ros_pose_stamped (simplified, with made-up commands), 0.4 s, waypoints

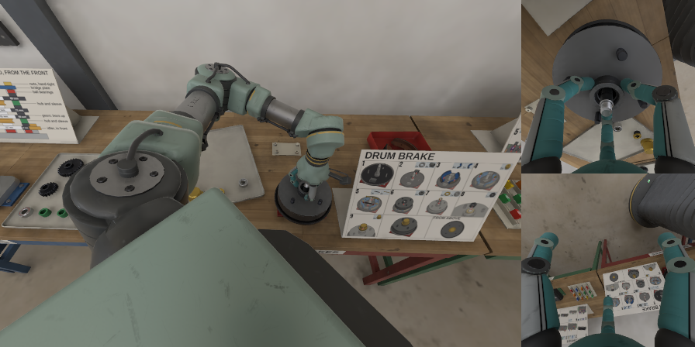R 362 -406 460, 0 0 -100, 0 100 0, 142, tips 0 -82 147, 71 41 147, -71 41 147. L 416 217 116, 1 0 -100, -69 -73 -1, 46, tips 0 29 146, 27 -15 147, -28 -19 148. Base. Head 48 54. Camera 74 54 681, 39 44 -81, 74 -67 0
right_pose: {position: {x: 0.3616, y: -0.4056, z: 0.4598}, orientation: {x: 0.001, y: 1.000, z: 0.001, w: 0.000}}
right_gripper: {position: 0.1421}
right_thumb: {thumb_x: 0.0000, thumb_y: -0.0818, thumb_z: 0.1467}
right_index: {index_x: 0.0707, index_y: 0.0408, index_z: 0.1467}
right_middle: {middle_x: -0.0708, middle_y: 0.0408, middle_z: 0.1467}
left_pose: {position: {x: 0.4155, y: 0.2167, z: 0.1157}, orientation: {x: -0.929, y: 0.370, z: -0.003, w: 0.002}}
left_gripper: {position: 0.0464}
left_thumb: {thumb_x: 0.0000, thumb_y: 0.0288, thumb_z: 0.1463}
left_index: {index_x: 0.0271, index_y: -0.0154, index_z: 0.1472}
left_middle: {middle_x: -0.0280, middle_y: -0.0186, middle_z: 0.1476}
base: {forward: 0.0000, left: 0.0000, turn_left: 0.000}
head: {pan: 0.836, tilt: 0.942}

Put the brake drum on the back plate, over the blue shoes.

right_pose: {position: {x: 0.3629, y: -0.4062, z: 0.4593}, orientation: {x: 0.001, y: 1.000, z: 0.001, w: 0.000}}
right_index: {index_x: 0.0707, index_y: 0.0407, index_z: 0.1468}
right_middle: {middle_x: -0.0707, middle_y: 0.0407, middle_z: 0.1468}
left_pose: {position: {x: 0.4151, y: 0.2161, z: 0.1145}, orientation: {x: -0.929, y: 0.370, z: 0.000, w: 0.002}}
left_gripper: {position: 0.0567}
left_thumb: {thumb_x: 0.0000, thumb_y: 0.0351, thumb_z: 0.1462}
left_index: {index_x: 0.0318, index_y: -0.0178, index_z: 0.1459}
left_middle: {middle_x: -0.0317, middle_y: -0.0201, middle_z: 0.1463}
